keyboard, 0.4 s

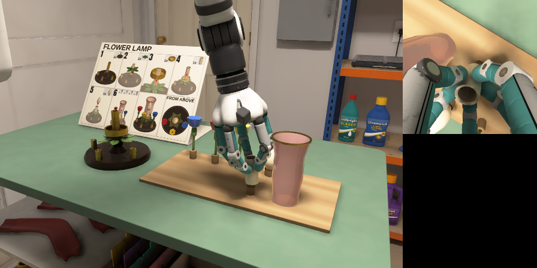R 101 263 588, 26 96 -8, -56 22 80, 20, tips 0 -18 146, 16 -5 147, 11 14 146, -11 15 146, -17 -5 146. Base. Camera 338, 0 33 95, 100 -1 0

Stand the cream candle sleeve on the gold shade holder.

> a51 r32 w30 x15 middle -1 0 -1 little 1 -1 0
